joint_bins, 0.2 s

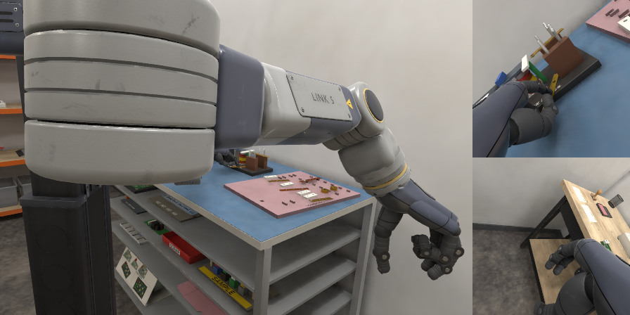R joints 65 97 -94 113 64 -60 58, 492 -241 175, 1 0 -100, 100 0 1, 49, tips 15 14 125, 24 79 126, 6 78 125, -10 40 66, -21 40 60. L joints 93 32 5 66 44 -71 -64, 178 736 9, 21 17 -96, -76 -59 -27, 0, tips 33 -78 94, 29 -110 121, 6 -41 64, -10 -38 59, -22 -38 54. Torso joints 619. Base. Camera 251 -658 428, -2 97 -25, 100 3 4

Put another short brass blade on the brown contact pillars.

128 128 128 128 128 128 128 131 128 128 128 128 128 128 128 128 128 128 128 128 128 128 128 129 127 128 129 128 127 127 0 128 128 128 128 128 128 128 128 128 128 128 128 128 128 128 128 128 128 128
